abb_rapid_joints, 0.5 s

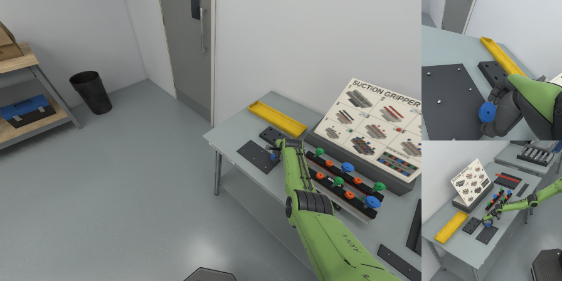R joints 43 5 37 -44 6, 703 -224 891, 0 0 -100, 99 -14 0, 46, tips 15 16 125, 24 77 125, 7 78 125, -10 40 65. Torso joints 844. Base. Camera 128 13 1597, 66 11 -74, 17 -99 0
MoveAbsJ [43.2,5.2,37.5,-44.1,5.9], vmax, fine, tool0;
g_MoveTo 46.4;
Set_thumb [14.8,15.9,124.5];
Set_index [23.8,77.1,125.4];
Set_middle [6.5,77.6,125.4];
Set_ring [-10.2,40.3,65.2];
Set_torso [843.6];
Set_base [0.0,0.0,0.0];

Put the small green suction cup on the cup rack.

MoveAbsJ [31.9,10.5,71.9,-68.1,14.5], vmax, fine, tool0;
g_MoveTo 46.3;
Set_thumb [14.6,16.1,124.5];
Set_index [23.9,76.8,125.4];
Set_middle [6.5,78.2,125.3];
Set_ring [-10.2,40.2,65.5];
Set_base [-0.2,0.0,0.0];
